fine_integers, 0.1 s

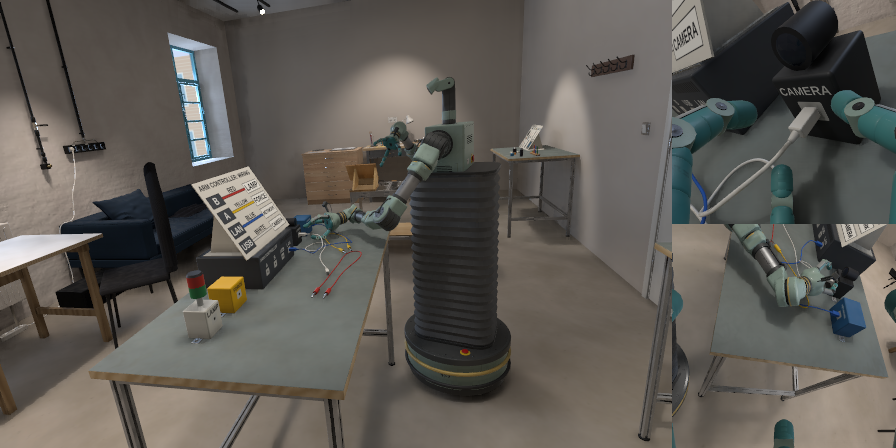R 380 -84 339, 3 87 -49, 100 -3 1, 142, tips 0 -82 147, 71 41 147, -71 41 147. L 567 446 70, 55 83 -9, 83 -55 3, 62, tips 0 46 148, 26 -15 146, -35 -22 146. Base. Camera -361 1866 546, 47 -84 -27, -88 -46 -9
37983,-8359,33934,-16066,-15594,-9471,14210,0,-8181,14668,7069,4080,14675,-7069,4080,14674,56663,44630,6951,-17026,-9460,-15828,6206,0,4558,14758,2638,-1497,14647,-3475,-2212,14638,0,0,0

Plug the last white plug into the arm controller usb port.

37927,-8372,33957,-16066,-15605,-9490,14210,0,-8180,14669,7068,4079,14675,-7068,4079,14675,55439,43969,9664,-16567,-12136,-16287,4666,0,3137,14659,2595,-1458,14635,-2678,-1542,14637,-3,0,5
